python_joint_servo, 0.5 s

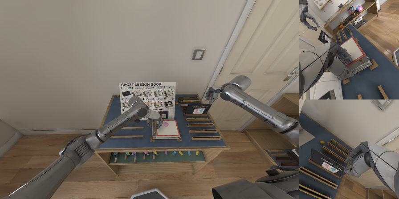R joints 6 71 -5 111 51 -68 37, 576 -556 976, 0 0 -100, 98 -18 0, 18, tips 16 34 134, 25 68 135, 6 68 135, -12 69 131. L joints 46 12 -52 98 63 -76 -26, 519 -133 862, 0 0 -100, 17 99 0, 29, tips 15 -28 134, 26 -74 135, 7 -73 135, -11 -44 71. Torso joints 758. Base. Head -12 41. Camera 137 -20 1464, 73 -15 -67, -20 -98 0
right.servo_j([0.112, 1.239, -0.090, 1.942, 0.897, -1.178, 0.649])
right.gripper.move(0.018)
right.move_thumb(0.016, 0.034, 0.134)
right.move_index(0.025, 0.068, 0.135)
right.move_middle(0.006, 0.068, 0.135)
right.move_ring(-0.012, 0.069, 0.131)
left.servo_j([0.798, 0.216, -0.901, 1.712, 1.095, -1.327, -0.458])
left.gripper.move(0.029)
left.move_thumb(0.015, -0.028, 0.134)
left.move_index(0.026, -0.074, 0.135)
left.move_middle(0.007, -0.073, 0.135)
left.move_ring(-0.011, -0.044, 0.071)
torso.move(0.758)
base.move(0.000, 0.000, 0.000)
head.move(-0.205, 0.724)

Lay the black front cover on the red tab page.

right.move_thumb(0.016, 0.033, 0.134)
left.servo_j([0.834, 0.225, -0.874, 1.761, 1.121, -1.372, -0.407])
left.gripper.move(0.030)
